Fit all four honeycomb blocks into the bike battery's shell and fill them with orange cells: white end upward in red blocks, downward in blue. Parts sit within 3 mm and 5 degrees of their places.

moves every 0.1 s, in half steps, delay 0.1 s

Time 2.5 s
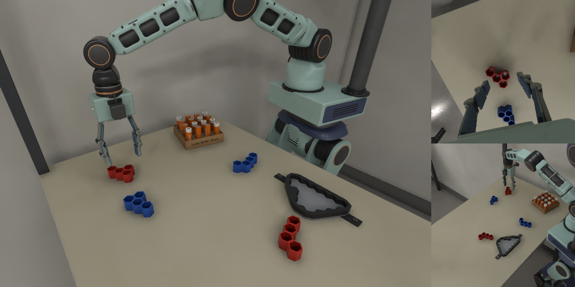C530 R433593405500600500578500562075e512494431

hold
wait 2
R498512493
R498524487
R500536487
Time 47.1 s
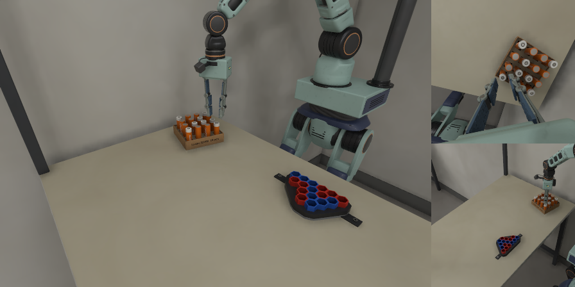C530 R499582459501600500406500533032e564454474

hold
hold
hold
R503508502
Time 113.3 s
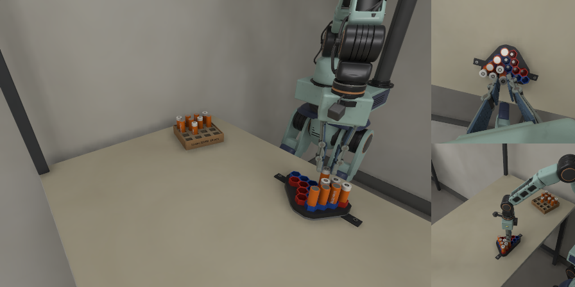C530 R570585380500600500406500533020e593457442

R500508500
R500506500
hold
hold
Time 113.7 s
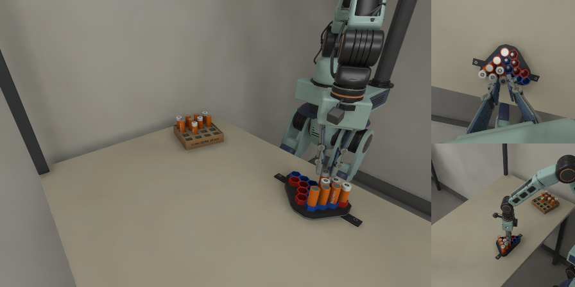C530 R570587380500600500406500533020e593457441

hold
R500498500500500500512
hold
hold
hold
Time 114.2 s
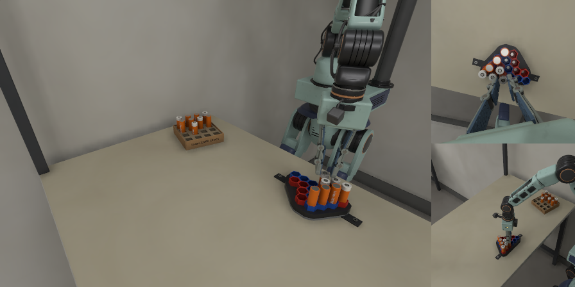C530 R570586380500600500406500533027e593457442

hold
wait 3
R499486502
R493470507
R477460530
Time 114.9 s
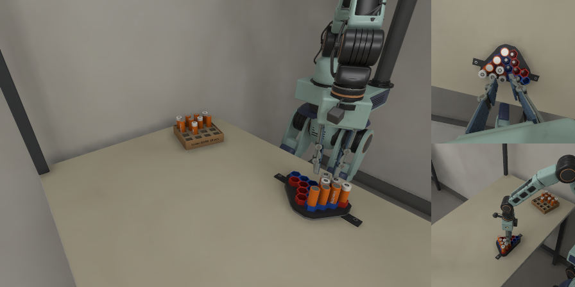C530 R570585380500600500406500533032e593457442

R458460552
R445470569
R438482581
R434490584
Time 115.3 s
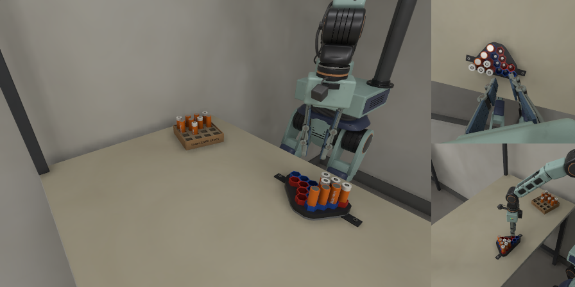C530 R561577391500600500406500533032e592451452

R432496583
R434498584
R434498584
R433498585
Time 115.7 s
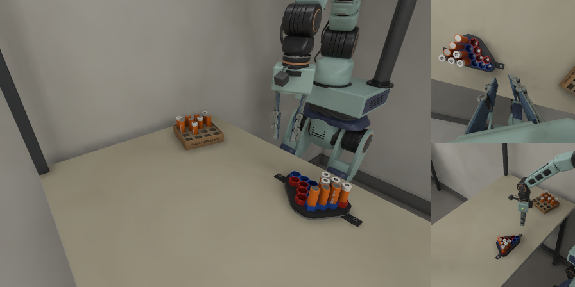C530 R546576409500600499406500533032e588448461

R431500584
R433500581
R434498584
R433498585
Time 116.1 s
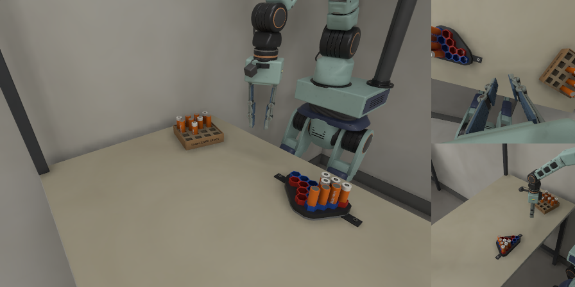C530 R531576427500600499406501533032e583447468

R434498584
R431500584
R434500584
R435500582
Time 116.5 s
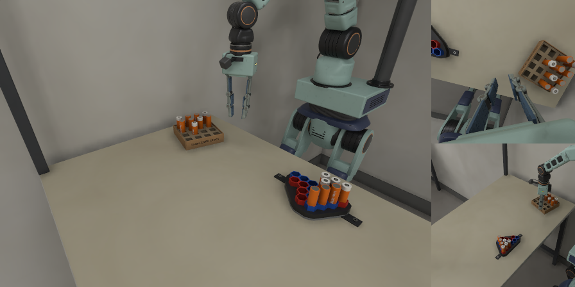C530 R516575446500600499406501533032e577448473

R433502585
R432508583
R437516579
R448526564
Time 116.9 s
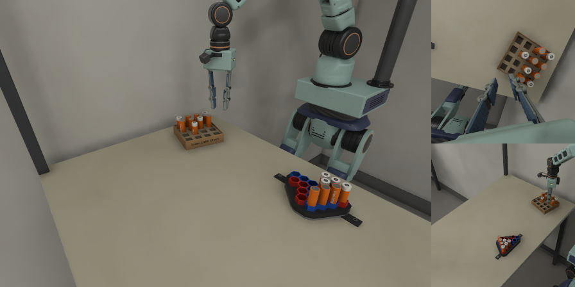C530 R501576465501600499406501533032e568451478

R460534548e461524502
R480534525
R493524507
R499512502
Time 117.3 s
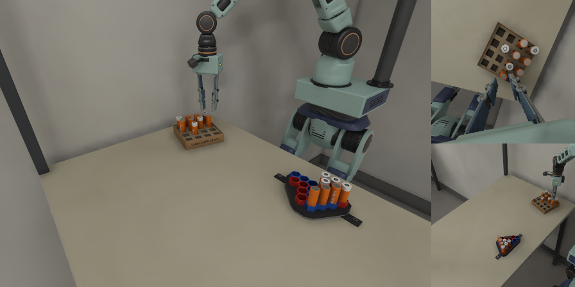C530 R492583475501600499406501533032e559456479

hold
R501502498502500501500
R501500498
hold
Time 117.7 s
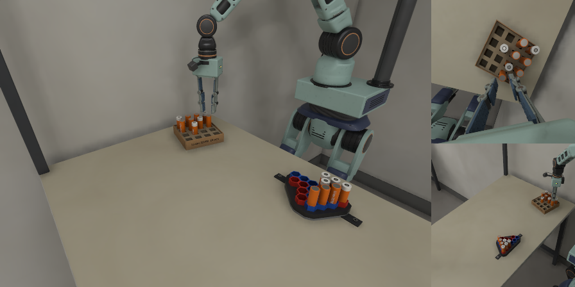C530 R492584476500600500406500533032e558457479

hold
hold
R500514500
R501526498
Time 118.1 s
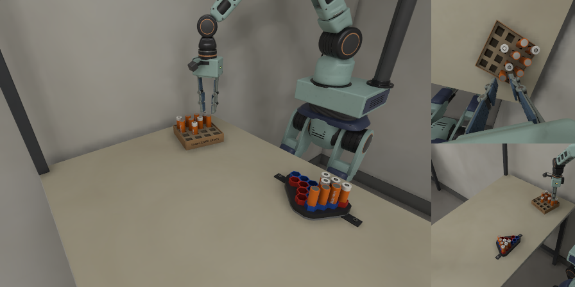C530 R492585475500600500406500533032e559456479

R501526498
R500518500
R502510501
R500506500
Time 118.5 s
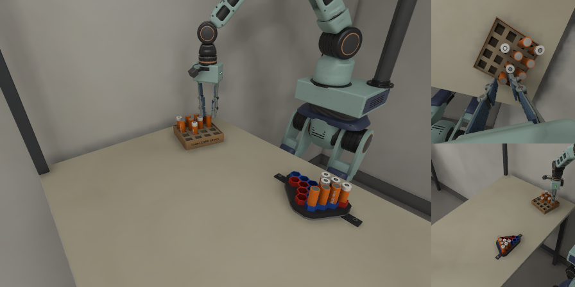C530 R492590475500600500406500533032e556459478

hold
hold
R500498500500500500479
hold
R500500500
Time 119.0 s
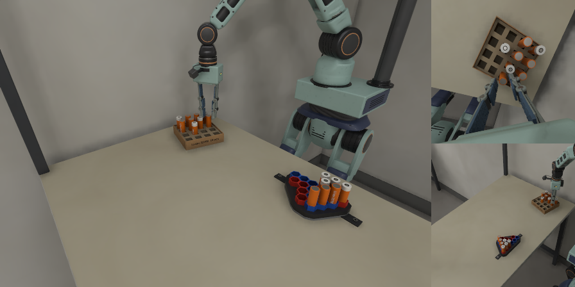C530 R492590475500600500406500533032e556459478

hold
hold
hold
hold
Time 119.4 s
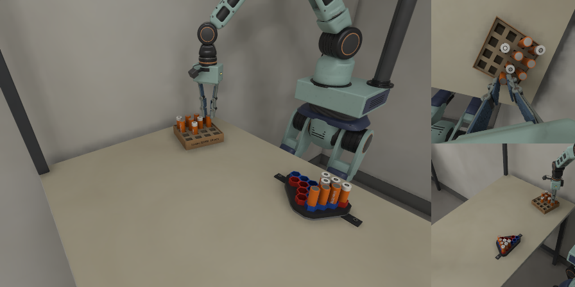C530 R492590475500600500406500533020e556459478

hold
R500488500
R500472500
R500452500
R504444493
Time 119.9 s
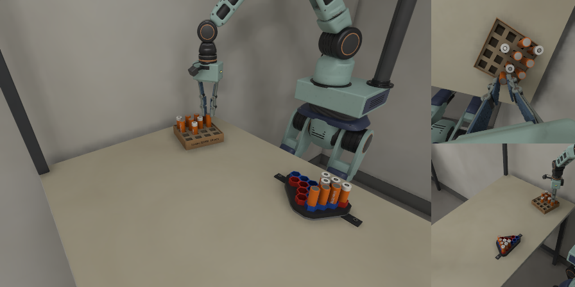C530 R492587475500600500406500533020e557458479

R520454472
R534472448
R544488429
R552496417
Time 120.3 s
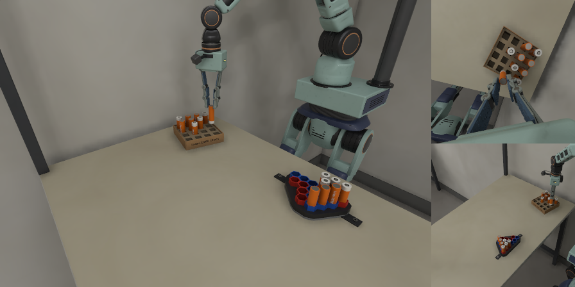C530 R497578469500600500406500533020e565453478

R557500413
R559500412
R558500414498500499500
R558500411
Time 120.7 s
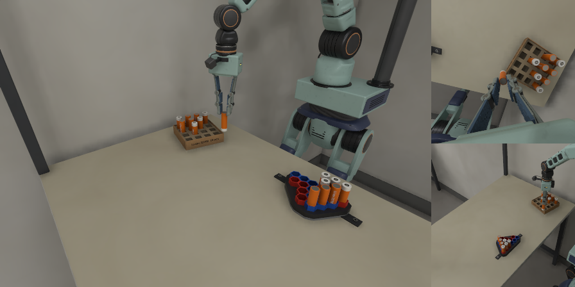C530 R509577451500600501406499533020e572450472

R558500411
R558500411
R558500411
R558500411
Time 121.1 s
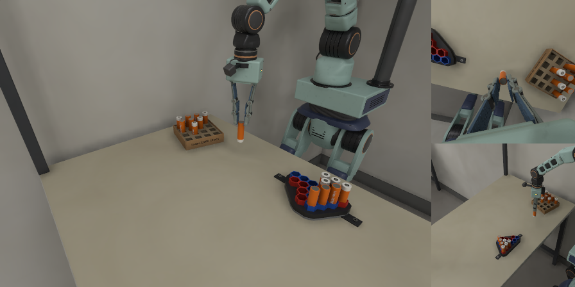C530 R522577431500600500406499533020e578449466

R559500409
R558500414
R557500413
R558500411
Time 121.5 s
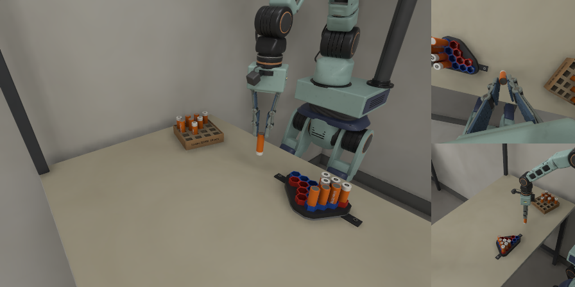C530 R535577412500600501406500533020e582450459

R557500413
R558500411
R559504412e522520453
R556508417
